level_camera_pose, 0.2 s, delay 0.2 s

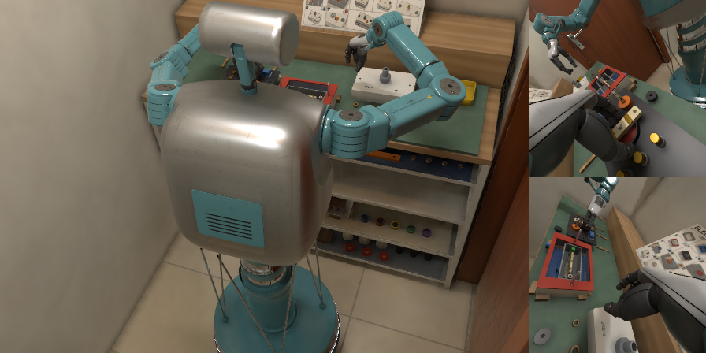R 200 1018 1351, 0 100 0, -48 0 87, 22, tips 23 42 124, 21 97 125, 4 61 125. L -175 1111 1480, 1 100 -1, -88 2 48, 47, tips 15 -16 124, 22 -79 125, 4 -77 125. Base. Camera 1984, -8 74 66, 99 10 0
R550754588500600500452500587022t500500500i500500500m500500500 L456778620501600499412502548047t500500500i500500500m500500500 B500500500

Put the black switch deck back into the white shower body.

R550754588500600500452500588021t500500499m501500500 L457766619501600499412502548032t502473494i499517497m500511497
